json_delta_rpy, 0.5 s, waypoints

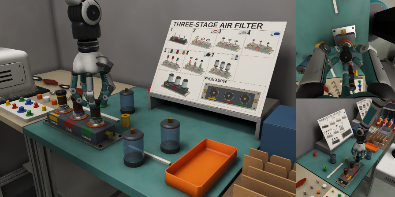R 382 -13 128, 0 0 -100, -45 89 0, 41, tips 0 -28 146, 27 -9 146, 17 23 146, -17 23 146, -27 -9 147. Base. Camera -79 -615 391, 72 61 -33, 64 -77 -3

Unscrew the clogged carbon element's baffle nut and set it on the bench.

{"arm": {"position": {"x": 0.2, "y": -0.1, "z": -0.7}, "rotation": {"roll": 0.3, "pitch": 0.1, "yaw": -59.1}, "thumb": {"thumb_x": 0.0, "thumb_y": -0.7, "thumb_z": 0.6}, "index": {"index_x": -0.1, "index_y": -0.1, "index_z": 0.2}, "middle": {"middle_x": 0.6, "middle_y": 0.5, "middle_z": 1.0}, "ring": {"ring_x": -0.2, "ring_y": 0.4, "ring_z": 0.0}, "little": {"little_x": -0.4, "little_y": 0.0, "little_z": -0.5}}, "base": {"forward": 0.1, "left": 0.0, "turn_left": 0.0}}
